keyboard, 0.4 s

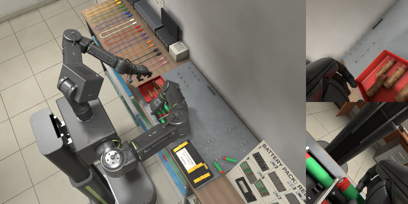R -69 1325 745, 0 99 13, -86 6 -51, 7, tips 15 25 91, 15 51 92, 5 37 53, -8 36 47, -18 35 43. L -135 1269 937, 10 99 4, -92 10 -39, 13, tips 14 -21 90, 14 -57 92, 5 -36 62, -9 -34 55, -18 -32 50. Base. Camera 1370, -6 85 52, 100 7 0

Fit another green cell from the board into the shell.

R> d1 f6 k2 l1 x7 L> x1
